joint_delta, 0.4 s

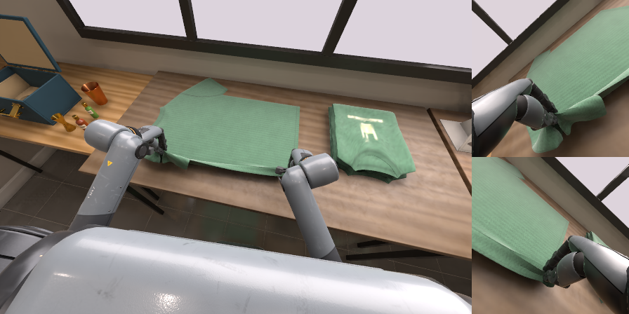R joints -13 12 -29 127 -15 -79 31, 444 -155 51, 0 0 -100, 100 -7 0, 0, tips 16 37 125, 24 51 125, 6 52 125, -13 48 121. L joints -18 30 3 134 26 -76 11, 441 332 91, 0 0 -100, -100 7 0, 0, tips 16 -38 125, 24 -52 125, 6 -52 125, -13 -48 121. Torso joints 675. Base. Head 8 58. Camera 118 10 615, 53 7 -85, 14 -99 0

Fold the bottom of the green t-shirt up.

R551507514489530468503500t503524491i499486494m500493497r501500500 L616527496457527436530500t503476490i499515494m500507496r500500500 B500500500 E499500
